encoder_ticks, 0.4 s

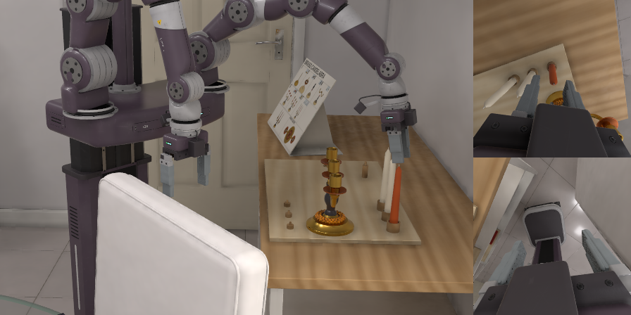R joints -14 7 42 114 0 17 14, 327 -122 196, 0 0 -100, 0 -100 0, 94. L joints 20 45 19 66 2 38 -8, 576 372 215, 20 5 -98, 24 -97 0, 40. Torso joints 811. Base. Camera 1423 -1092 751, -66 68 -32, 71 70 2
1890,2130,2524,3348,2048,2238,2206,94,2275,2563,2263,2801,2069,2476,1962,40,811,0,0,2048

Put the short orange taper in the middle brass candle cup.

1890,2130,2524,3348,2048,2238,2206,94,2268,2618,2282,2781,2069,2424,1967,40,811,0,0,2048
